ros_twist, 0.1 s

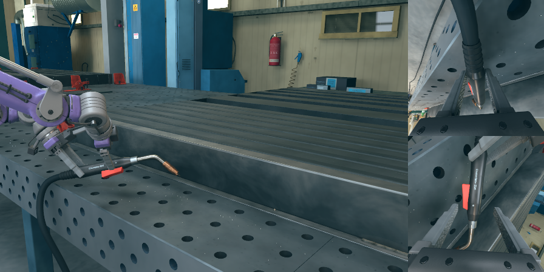R 429 202 117, 0 73 -69, -16 68 72, 74. L 326 252 48, 63 -4 -77, 4 100 -1, 37. Camera 667 -859 420, 4 97 -23, 100 -4 1

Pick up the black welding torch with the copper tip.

right_twist: {linear: {x: 0.000, y: 0.000, z: 0.000}, angular: {x: 0.00, y: 0.00, z: 0.00}}
right_gripper: {position: 0.074}
left_twist: {linear: {x: 0.040, y: 0.001, z: 0.005}, angular: {x: -0.23, y: 0.01, z: 0.03}}
left_gripper: {position: 0.000}
